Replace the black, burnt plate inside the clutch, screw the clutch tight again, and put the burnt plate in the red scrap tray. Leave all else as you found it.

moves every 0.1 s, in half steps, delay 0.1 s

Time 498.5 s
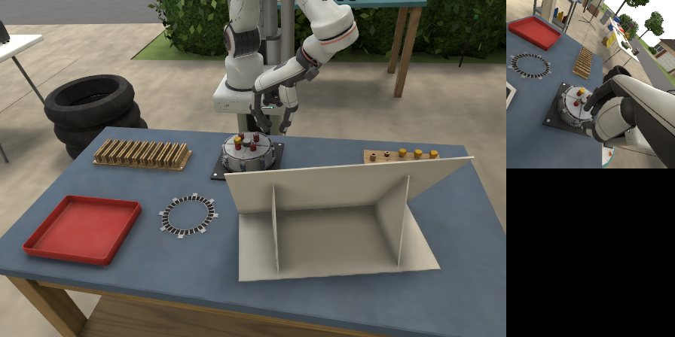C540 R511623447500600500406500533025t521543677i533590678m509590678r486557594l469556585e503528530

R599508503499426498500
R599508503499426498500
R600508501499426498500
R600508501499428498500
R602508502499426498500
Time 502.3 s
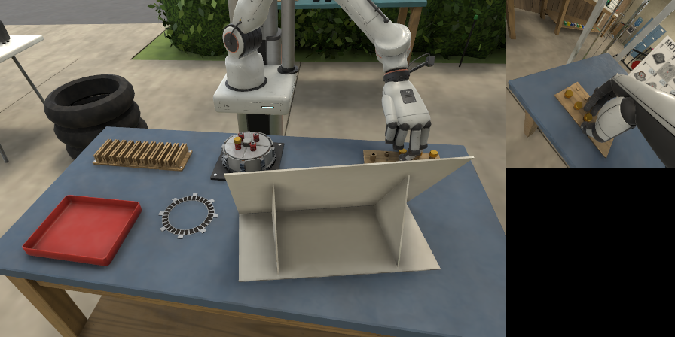C540 R600648446500600500515500401025t521543677i533590678m509590678r486557594l469556585e523532538

Rt501506500i500495500m500494500
Rt500506500
Rt500505500i500495500m500494500
Rt500500499i500495500m500494500
Ri500495500m500499499
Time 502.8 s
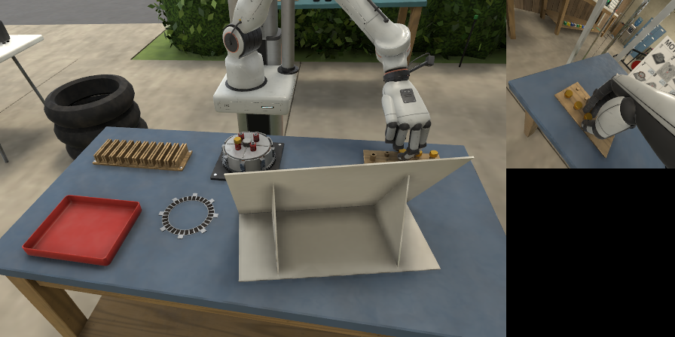C540 R600648446500600500515500401014t521548677i534584678m509583679r486557594l469556585e523532538

R498498501t500506498i500499499m500498498
Rt501514497i499498499m500496498r500500497l501500497
Rt501517496i499496498m500494498r500500496l501501496
Rt501514496m500493497r500500496
Ri499494498r500500496l501501496
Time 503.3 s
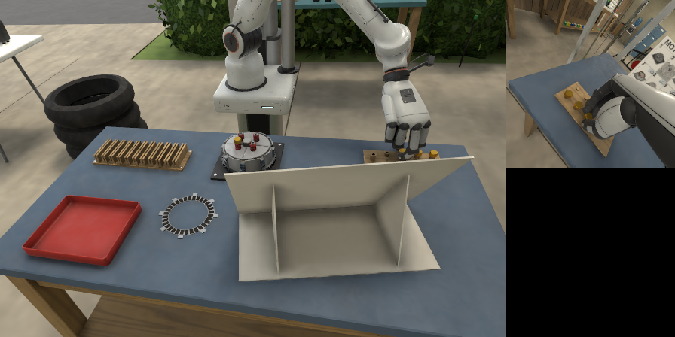C540 R600648446500600500515500401011t522550676i534583678m509583678r486557591l470556582e523532538

Rt501512497m500492497r500500496
Rr500500496l501501497
Rr500501496l500501497
R498492499
R498486499m499493497r499501496l500501497
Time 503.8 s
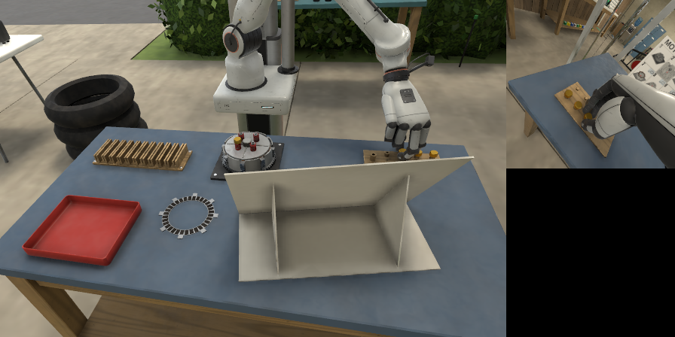C540 R600648446500600500515500401011t522550677i534582678m509582678r486558585l470558576e523532538

R498482501
R499480502t501515495i499494498r499501497l500501497
R499470502500498500500t500513496i499495498r500502498
R496458501500492500500r500502498
R477446501500478500500r500502499
